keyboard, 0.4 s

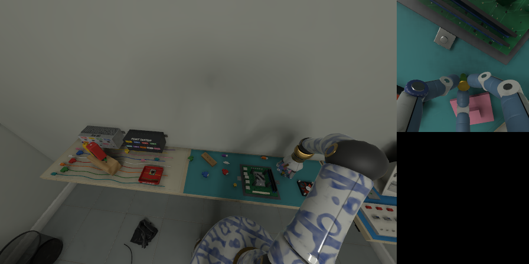R 505 722 381, 0 100 0, 12 0 99, 13, tips 0 -14 146, 13 8 146, -12 7 146. Base. Head 25 45. Camera 754, 0 71 71, 100 0 0

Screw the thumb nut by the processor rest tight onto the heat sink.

> a2 r23 q4 x13 thumb 0 1 0 index -1 -2 -1 middle 1 -1 -1
